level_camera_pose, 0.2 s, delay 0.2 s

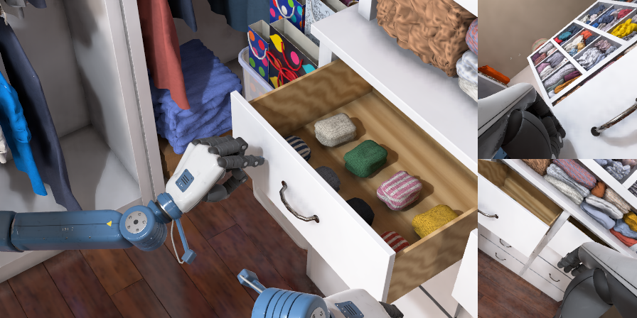R 132 1175 642, 0 100 0, 84 0 55, 136, tips 21 -15 175, 30 148 177, 6 149 178, -18 150 173, -40 147 146. L -1 1256 1138, 81 26 53, -21 97 -14, 0, tips 30 -63 114, 24 -68 177, 8 -62 106, -15 -57 94, -32 -55 85. Camera 2156, -2 74 67, 100 3 0
R533794410500600500584500555136t500500500i500500500m500500500r500500500l500500500 L500814535581526553479597486000t500500500i500500500m500500500r500500500l500500500

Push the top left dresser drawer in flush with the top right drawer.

L502814536581526553478597486000i500499500
